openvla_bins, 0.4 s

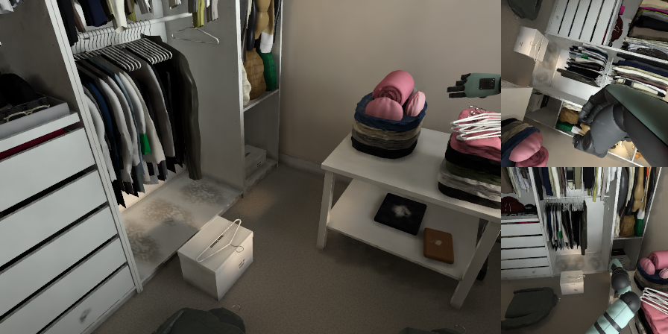R 717 -255 1144, 0 -15 99, -100 2 1, 30, tips 15 24 124, 22 69 126, 5 69 125, -11 40 66, -27 38 59. Base. Camera 1549, -2 -84 -54

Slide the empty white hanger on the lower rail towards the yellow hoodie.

128 128 128 128 128 128 80 128 128 128 128 128 128 128 128 128 128 128 128 128 128 128 165 81 137
